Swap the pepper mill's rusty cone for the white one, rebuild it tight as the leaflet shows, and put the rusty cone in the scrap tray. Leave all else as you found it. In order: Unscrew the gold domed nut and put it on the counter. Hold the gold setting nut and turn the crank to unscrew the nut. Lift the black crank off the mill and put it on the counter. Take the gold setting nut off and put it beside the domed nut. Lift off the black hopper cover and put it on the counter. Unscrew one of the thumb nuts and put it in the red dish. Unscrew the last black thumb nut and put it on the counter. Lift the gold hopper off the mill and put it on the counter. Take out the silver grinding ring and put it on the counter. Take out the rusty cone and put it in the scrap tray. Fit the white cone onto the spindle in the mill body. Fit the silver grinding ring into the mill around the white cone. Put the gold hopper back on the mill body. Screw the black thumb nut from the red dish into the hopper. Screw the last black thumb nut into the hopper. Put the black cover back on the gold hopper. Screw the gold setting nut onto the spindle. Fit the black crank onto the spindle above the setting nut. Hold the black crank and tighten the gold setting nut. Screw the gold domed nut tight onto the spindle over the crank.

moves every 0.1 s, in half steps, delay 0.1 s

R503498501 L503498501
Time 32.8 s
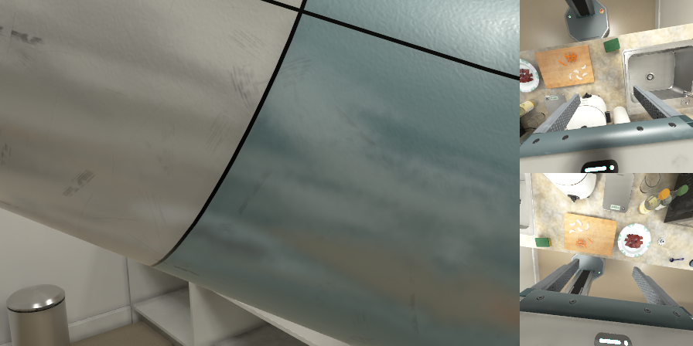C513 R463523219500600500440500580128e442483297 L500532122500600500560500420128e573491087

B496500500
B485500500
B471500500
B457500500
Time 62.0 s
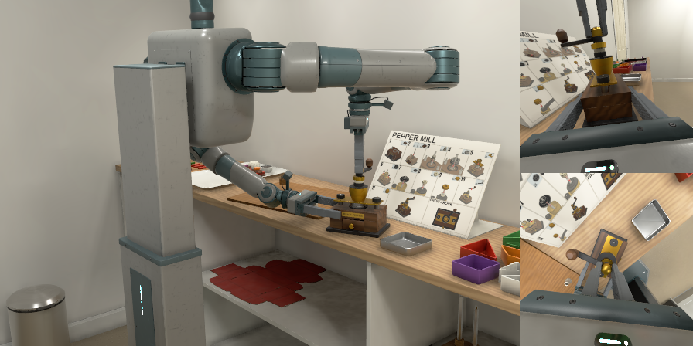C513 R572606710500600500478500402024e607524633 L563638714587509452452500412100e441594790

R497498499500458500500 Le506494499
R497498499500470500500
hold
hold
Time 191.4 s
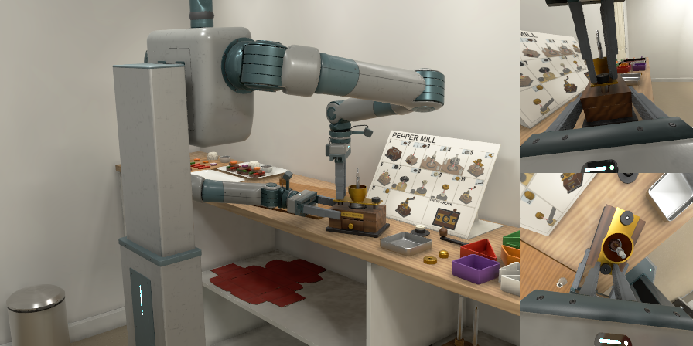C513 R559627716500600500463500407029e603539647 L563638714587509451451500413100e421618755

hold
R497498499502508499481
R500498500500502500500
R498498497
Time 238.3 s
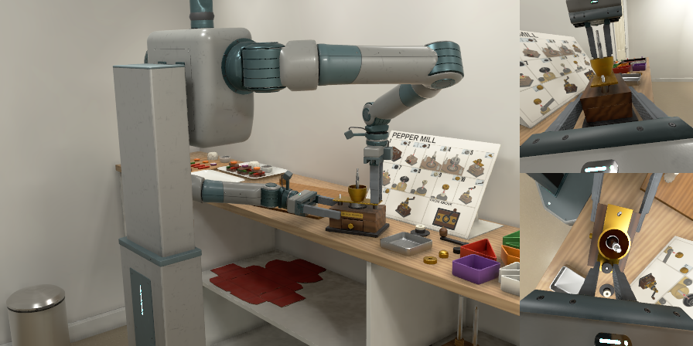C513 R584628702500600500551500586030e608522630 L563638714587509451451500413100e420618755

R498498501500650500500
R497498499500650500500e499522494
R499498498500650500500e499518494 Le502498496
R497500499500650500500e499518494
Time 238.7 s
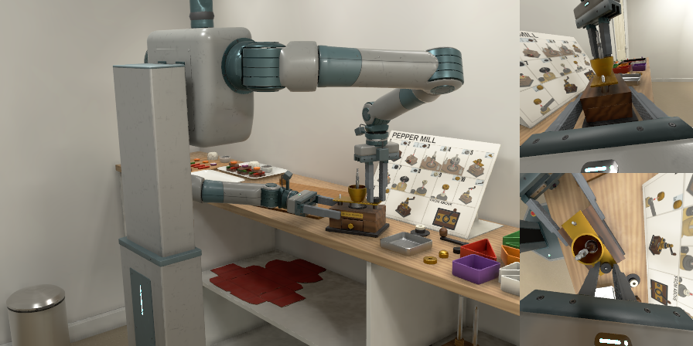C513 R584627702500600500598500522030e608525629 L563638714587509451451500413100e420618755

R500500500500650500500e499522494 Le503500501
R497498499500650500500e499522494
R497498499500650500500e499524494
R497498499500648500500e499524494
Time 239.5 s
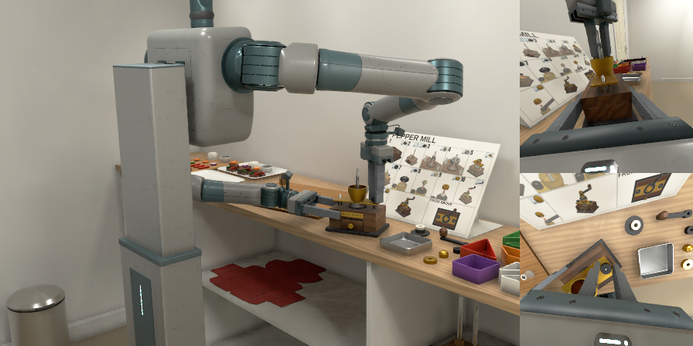C513 R584627702500600500517500402030e607531626 L563638714587509451451500413100e420618755

R497498499500650500500e498524492
R497498499500642500500e496522493
R497498499500604500500 Le502500495
R497498499500562500500
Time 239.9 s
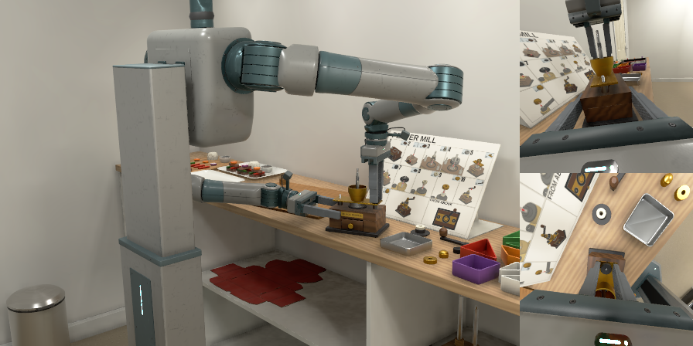C513 R584627702500600500442500418030e607535625 L563638714587509451451500413100e421618755

hold
R497498499502508499480
hold
hold
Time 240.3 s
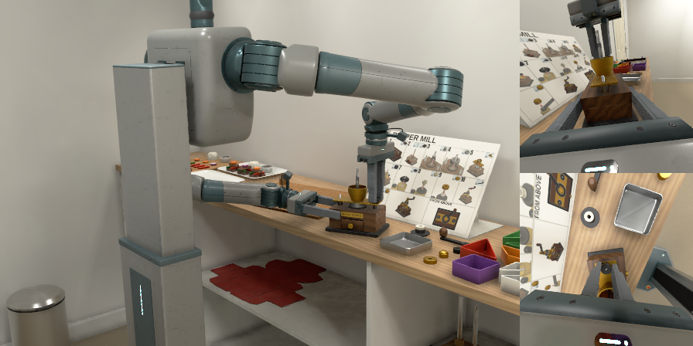C513 R584627702500600500428500430024e607536624 L563638714587509451451500413100e420618755

R497498499500500500500
R497498499500492500500
R498500501500456500500
R498500501500412500500e502484508
R498500501500376500500e502478512
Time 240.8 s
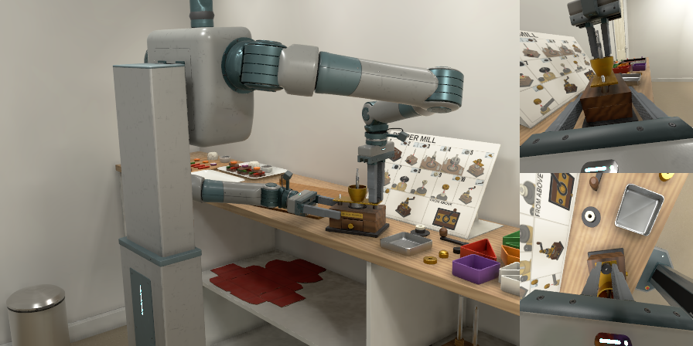C513 R584627702500600500432500426024e607536624 L563638714587509451451500413100e420618755

R497500499500360500500e502476512
R497500499500354500500e502478512
R497500499500352500500e502478512
R497500499500350500500e502478512
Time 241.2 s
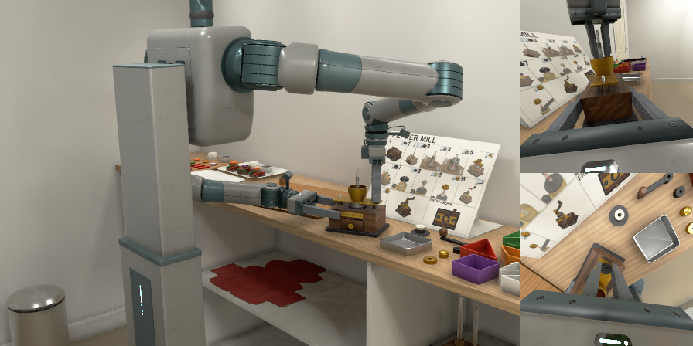C513 R584627703500600500495500400024e607533625 L563638714587509451451500413100e421618755

R496500498500350500500e501480511
R498500497502350499500e500480509
R498500497502350499500e500480509 Le502500496
R498500497502350499500e500480509
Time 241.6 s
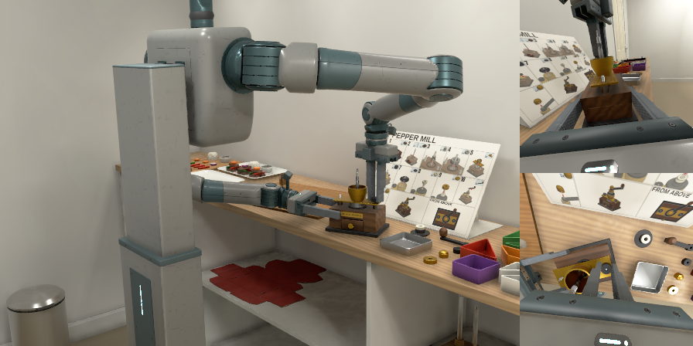C513 R584627703500600500569500428023e607529627 L563638714587509451451500413100e421618755

R498500497500350500500e501480511 Le501502502
R500500496500350500500e500482512
R501500497499350498500e500482512 Le501502502
R501498497499350498500e500482512
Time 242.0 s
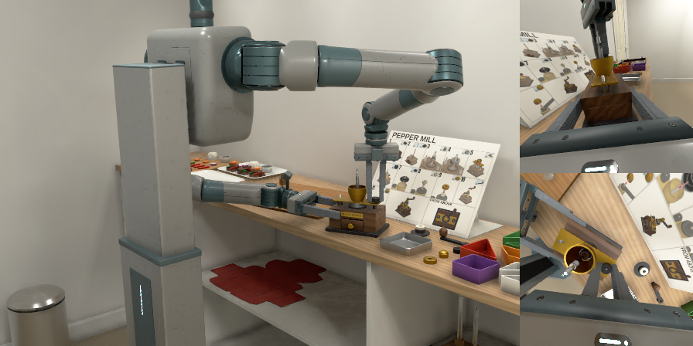C513 R583627703500600500600500490023e608526628 L563638714587509451451500413100e421618754

R501498497500352500500e500482512 Le501502502
R501498497500352500500e500480512
R501498497500350500500e500480512
R501498497499350498500e500480512
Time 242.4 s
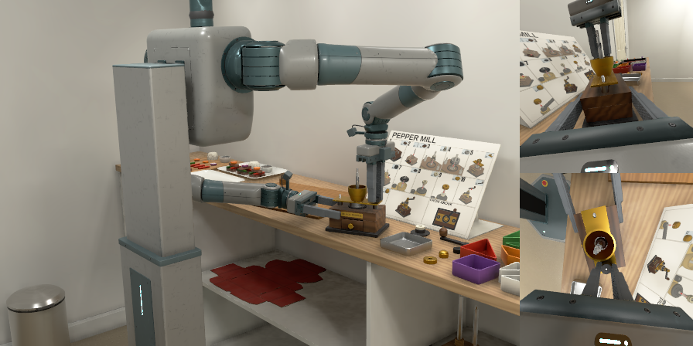C513 R583627703500600500569500573023e608523630 L563638714587509451451500413100e421618754

R501498497499350498500e499482514
R502498499501350497500e500482512
R502498499502350499500e499482510
R502498499502350499500e499482510
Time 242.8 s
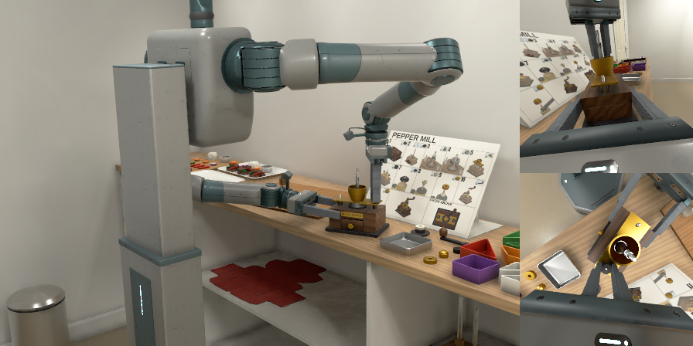C513 R583627702499600500494500600023e608520632 L563638714587509451451500413100e421618755

R502498499502352499500e499482510
R502498499502352499500 Le502500499
R502498499502352499500
R502498499502350499500
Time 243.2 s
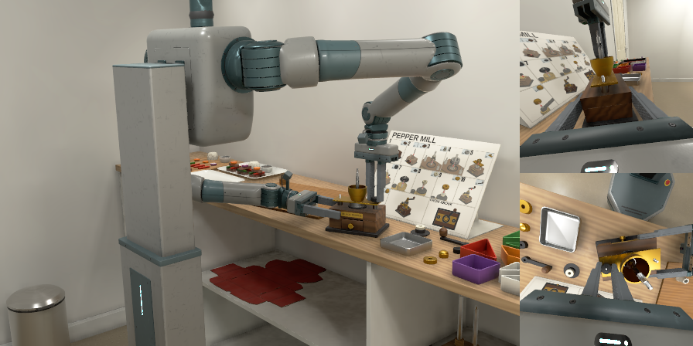C513 R583627702500600500424500565023e607517633 L563638714587509451451500413100e421618754

R502498499502358499500e498488508
R502498499502394499500e498490508
Re498492505
R502498499500474500500
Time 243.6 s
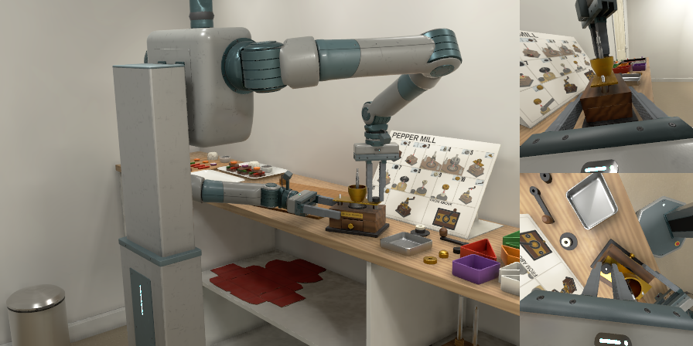C513 R583627702500600500400500502023e607514634 L563638714587509451451500413100e421618755

hold
hold
hold
hold
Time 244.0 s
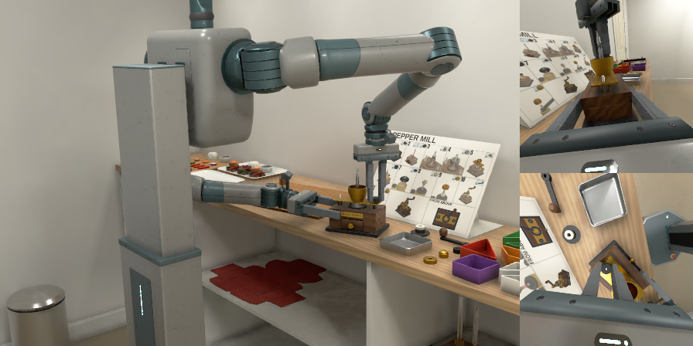C513 R584627702500600500401500484023e607514635 L563638714587509451451500413100e421618755

hold
R502500499500502500515
R502500499500502500507
hold
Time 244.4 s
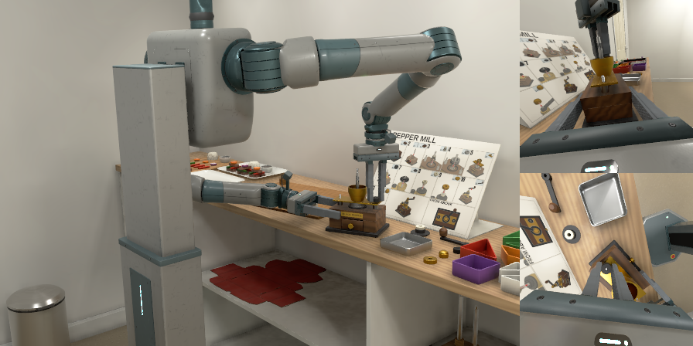C513 R584627702500600500401500483028e607514635 L563638714587509451451500413100e421618755

R497498499
R496498500500508500500
R497498499500544500500
R497498499500588500500
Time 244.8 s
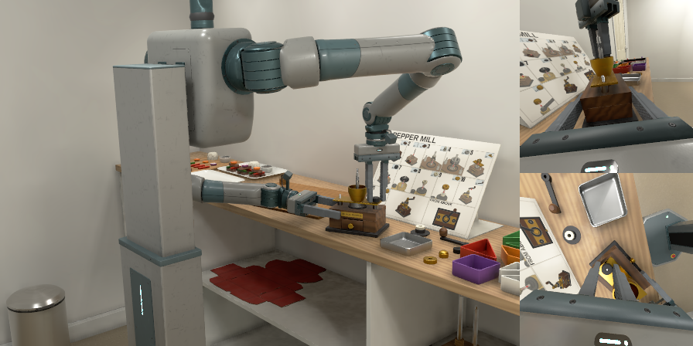C513 R584627702500600500401500485030e607514635 L563638714587509451451500413100e421618755

R499498498500624500500e502514492
R499500498500640500500e502516495
R499500498500646500500e501516493 Le502498496
R498500501500648500500e502518492
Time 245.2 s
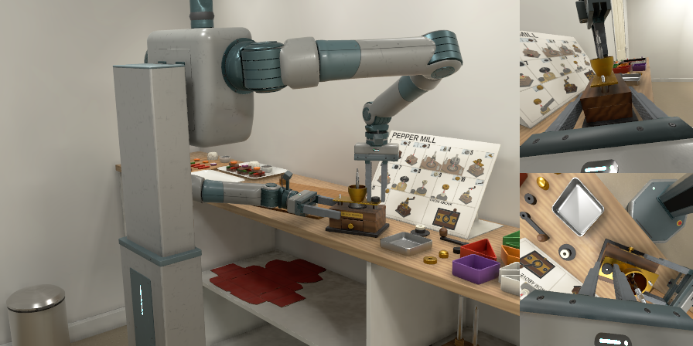C513 R584627702499600500408500538030e607516633 L563638714587509451451500413100e420618755

R497498499500650500500e501520493
R497498499499650498500e501520493
R497498499499650498500e501520493 Le503500501
R497498499500650500500e501520493
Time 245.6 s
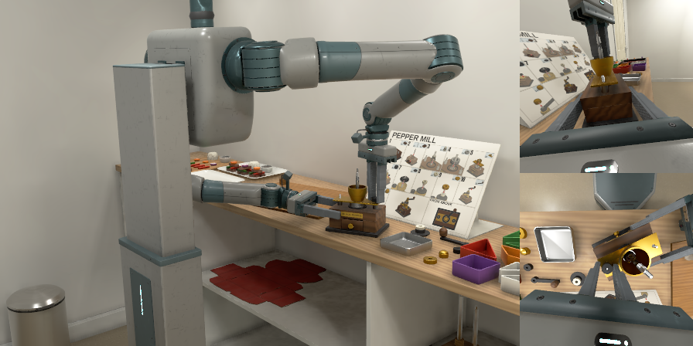C513 R584627702499600500454500589030e608519632 L563638714587509451451500413100e420618754

R497500499500650500500e501520493
R498498501500650500500e501520493
R500498500500648500500e501518493
R500498500500648500500
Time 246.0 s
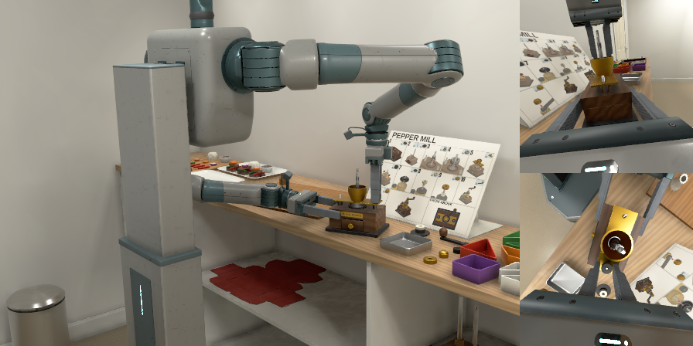C513 R584628702500600500543500590030e608521630 L563638714587509451451500413100e420618755

R499498498500650500500
R497498499500650500500
R497498499500650500500e499522494
R497500499500650500500e499520494
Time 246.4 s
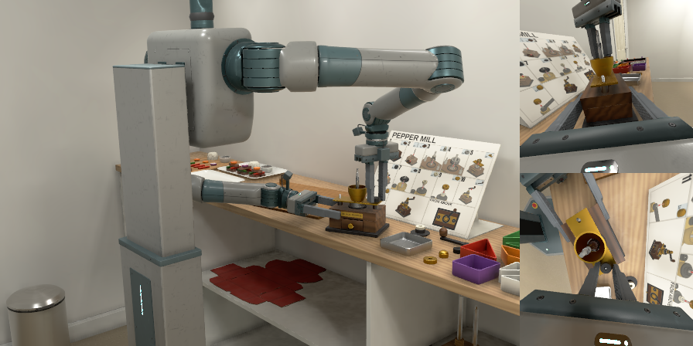C513 R584627702500600500595500532030e608525628 L563638714587509451451500413100e421618755

R499500498500650500500e499518494
R499498498500650500500e499522494
R497498499500648500500e499522494
R497498499500648500500e499524494
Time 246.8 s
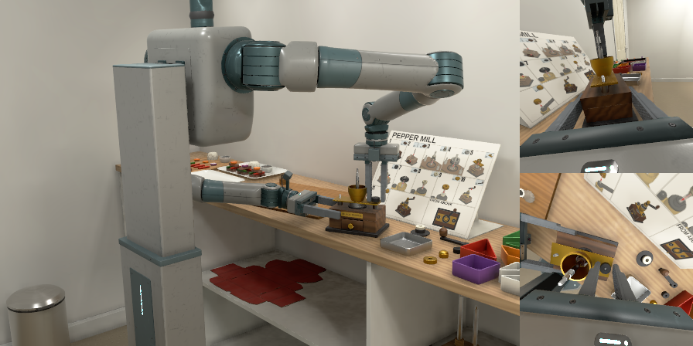C513 R584627702500600500593500462030e608528627 L563638714587509451451500413100e421618755

R497498499500648500500e498522492
R497500499500650500500e498524492 Le502500496
R497498499500650500500e498524492
R497500499500650500500e498526492
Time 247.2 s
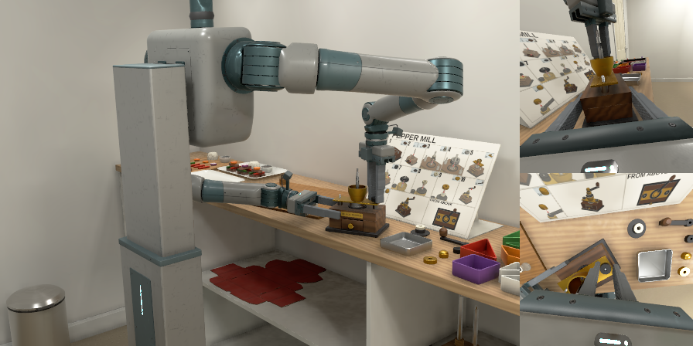C513 R584627702500600500527500404030e607531626 L563638714587509451451500413100e420618755

R497498499500650500500e497526490
R498498501500642500500e496524493
R498498501500604500500e497516495 Le502500496
R497500499502560499500
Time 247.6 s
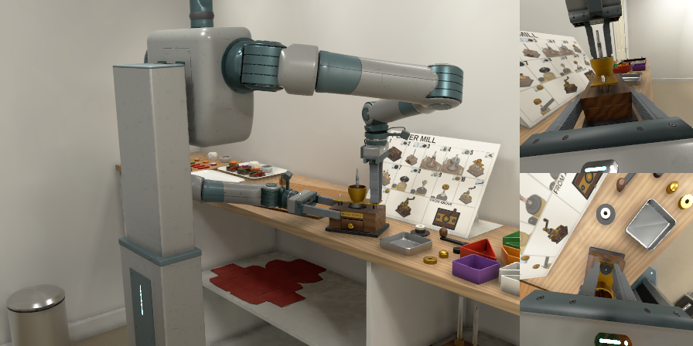C513 R584627702500600500449500414030e607535625 L563638714587509451451500413100e421618755

R499498498502526499500
R497498499500508500480
R499498498500502500500
hold
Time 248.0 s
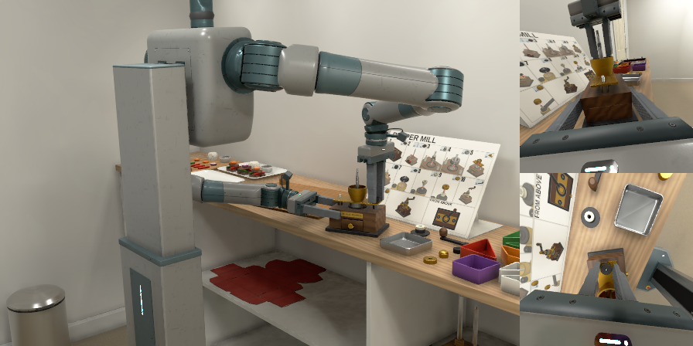C513 R584627702500600500429500430025e607536624 L563638714587509451451500413100e421618755

hold
R497498499500492500500
R497498499500456500500
R497498499500412500500
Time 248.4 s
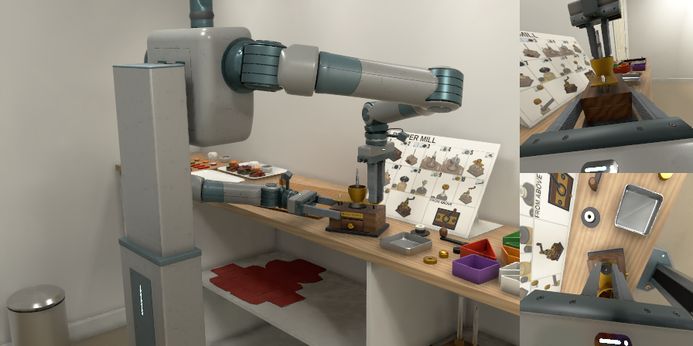C513 R584627702500600500430500429024e607536624 L563638714587509451451500413100e420618755

R497498499500376500500e502478512
R497498499500360500500e502474512
R497498499500354500500e503472514 Le503500501
R496498498500352500500e502476512
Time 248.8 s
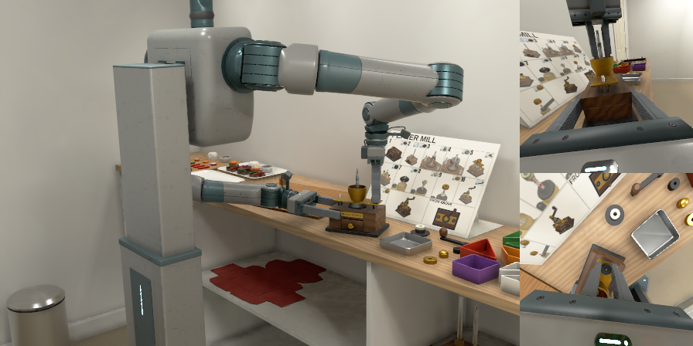C513 R584627703500600500485500401024e607534625 L563638714587509451451500413100e420618754

R496498498500350500500e502478512
R496498498500350500500e501480511
R496498498500350500500e501480511
R498498497500350500500e501478513
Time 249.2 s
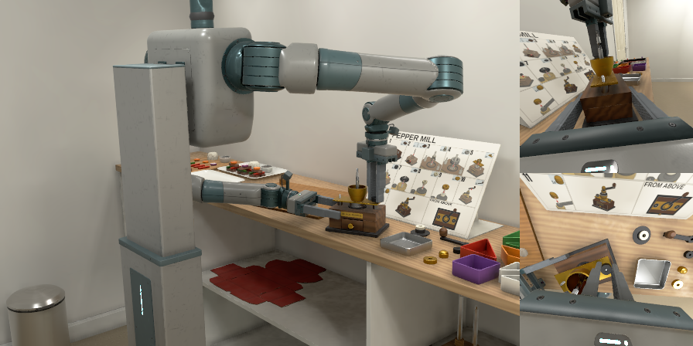C513 R584627703500600500562500421024e607530627 L563638714587509451451500413100e420618755

R498498497500350500500e501478511
R497498495500350500500e500478509
R497498495500350500500e500480509 Le502498499
R500498496500350500500e500480509
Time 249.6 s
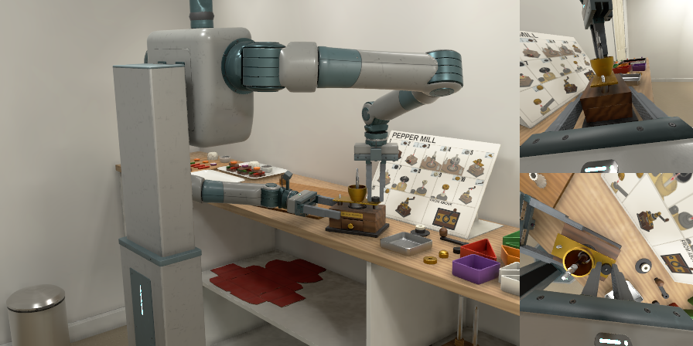C513 R583627703500600500600500490024e608527628 L563638714587509451451500413100e421618755

R500498496499350498500e500482512
R501498497501352497500e500480512 Le501500502
R501498497501352497500e500480512
R501498497500350500500e500480512
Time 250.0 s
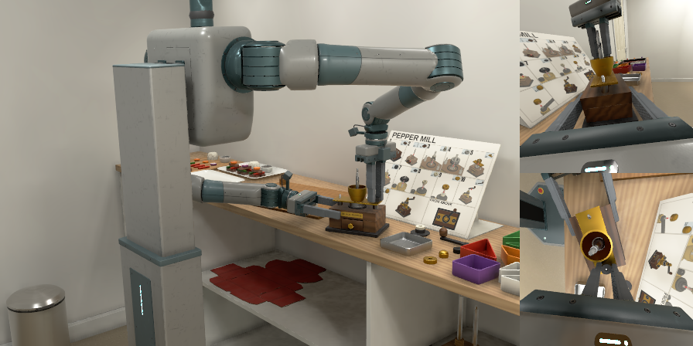C513 R583627703500600500582500558023e608523630 L563638714587509451451500413100e421618754

R501498497500350500500e500480512
R501498497500350500500e500480512
R502496499502350499500e500482512
R502496499502350499500e499482510
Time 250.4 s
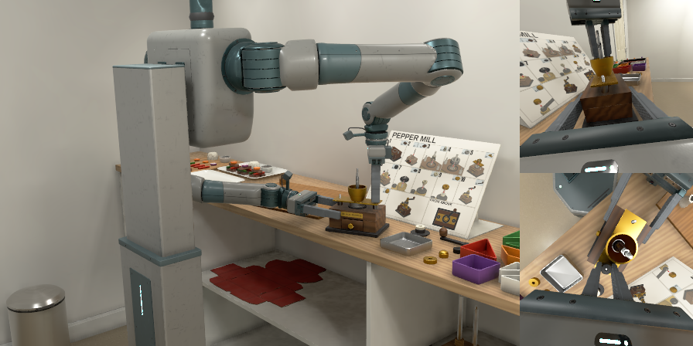C513 R583627702499600500505500600023e608520631 L563638714587509451451500413100e421618755

R502496499502350499500e499482510
R502496499502352499500e499482510 Le502498499
R502496499502352499500e499480510
R502496499502350499500 Le502500503
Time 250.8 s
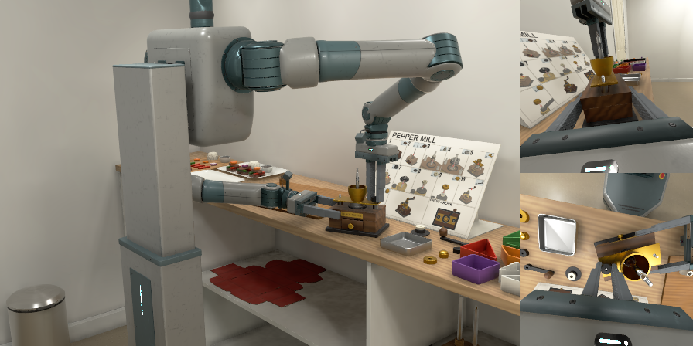C513 R583627702499600500439500579023e607517633 L563638714587509451451500413100e421618754

R502496499502350499500
R502496499502358499500
R501498497502396499500
R501498497502438499500
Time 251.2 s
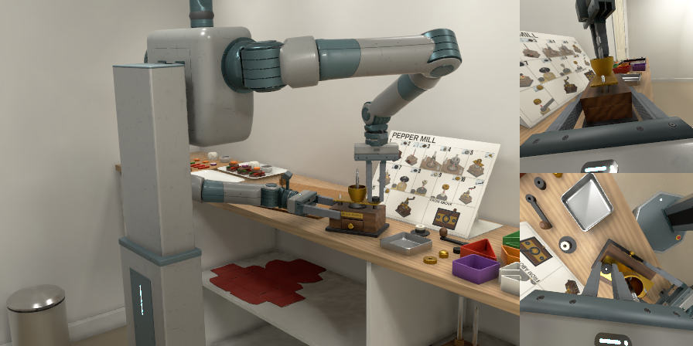C513 R583627702500600500400500502023e607515634 L563638714587509451451500413100e421618754

hold
hold
R499498498500498500500
hold
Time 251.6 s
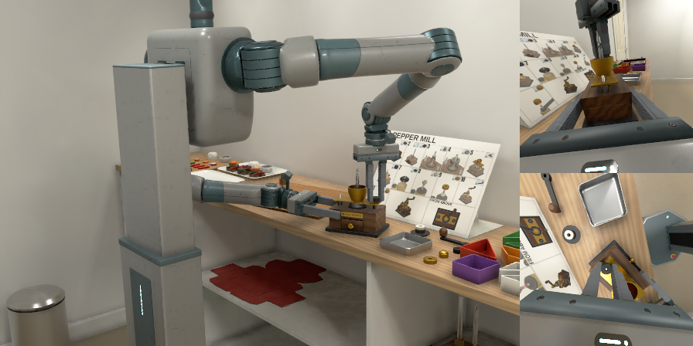C513 R584627702500600500401500483023e607514634 L563638714587509451451500413100e421618754

hold
hold
R502498499500502500515
R502500499500502500507
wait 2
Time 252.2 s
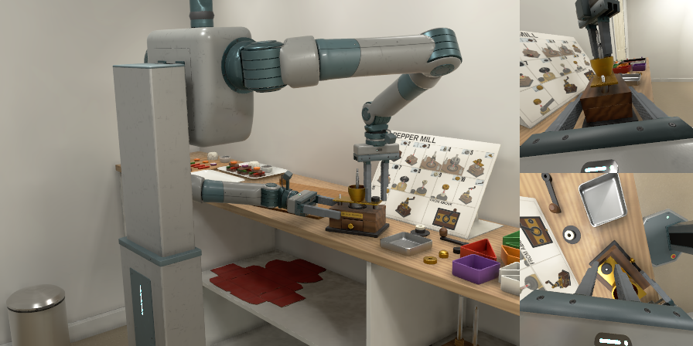C513 R584627702500600500401500484030e607514634 L563638714587509451451500413100e421618755

R497498499500508500500
R497498499500544500500e499502503
R497498499500588500500e501506497
R497498499500624500500e502510495
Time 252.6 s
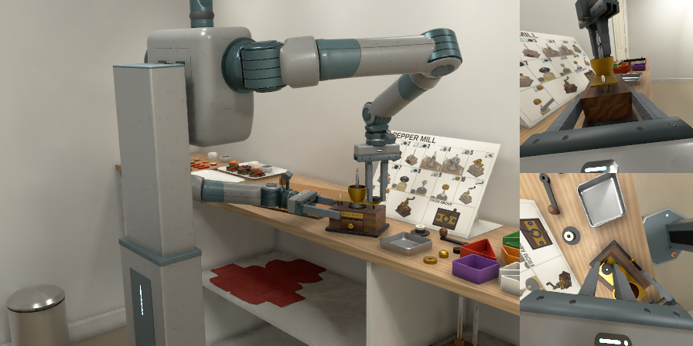C513 R584627702500600500401500490030e607515634 L563638714587509451451500413100e421618755

R497498499500640500500e502516492
R499498498500646500500e502518492
R499498498500648500500e502518492 Le501500497
R497498499500650500500e501518493
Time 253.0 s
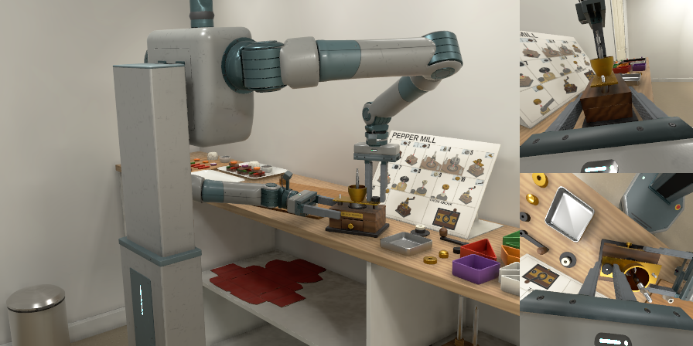C513 R584627702500600500417500556030e607516633 L563638714587509451451500413100e421618754

R497498499500650500500e501520493
R498496501500650500500e501520493
R500498500500650500500e501520493
R499498498500650500500e501518493
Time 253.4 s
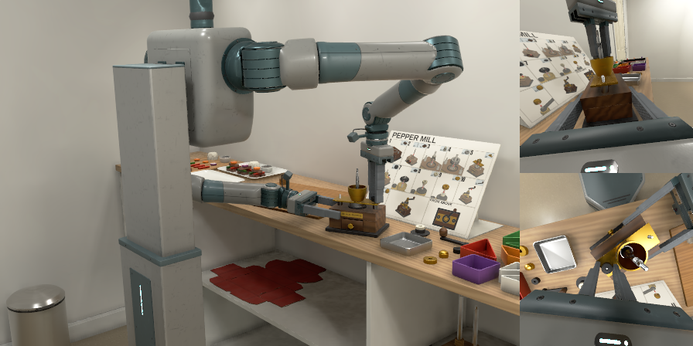C513 R584627702500600500483500599030e608519631 L563638714587509451451500413100e421618755

R497498499500650500500
R497498499500648500500
R498498501500648500500
R497498499500648500500e500518496
